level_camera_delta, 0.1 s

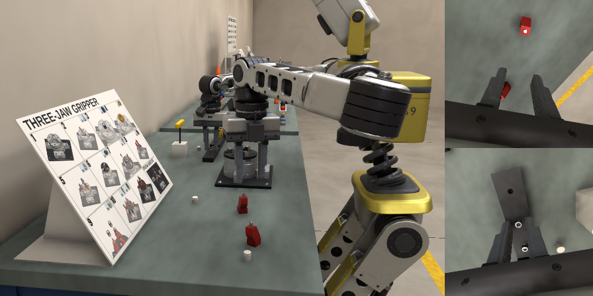R -40 362 1368, 0 100 0, -99 0 14, 20. L 58 278 834, 0 100 0, 99 0 17, 36. Base. Camera 1257, 0 26 97, 100 0 0

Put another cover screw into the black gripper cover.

R500507500500500500500
